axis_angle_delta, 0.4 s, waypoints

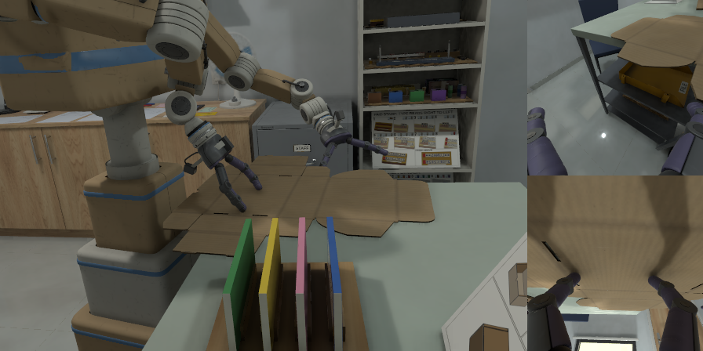R 327 -38 817, 57 5 -82, -8 100 0, 101, tips 0 -60 145, 0 58 146. L 513 283 787, 65 -56 -51, -67 -74 -5, 126, tips 0 102 126, 0 -102 128. Base. Camera 683 -842 1169, -35 88 -33, 94 34 -7

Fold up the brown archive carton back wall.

right position: -0.1 -0.1 -0.9; rotation: -0.29 0.95 0.04 0.9; gripper: 9.9; thumb: 0.0 0.4 0.1; index: 0.0 0.1 0.1
left position: 0.8 -7.1 -0.3; rotation: -0.13 -0.23 -0.96 0.2; index: 0.0 0.1 0.0
base: 0.0 0.0 0.0
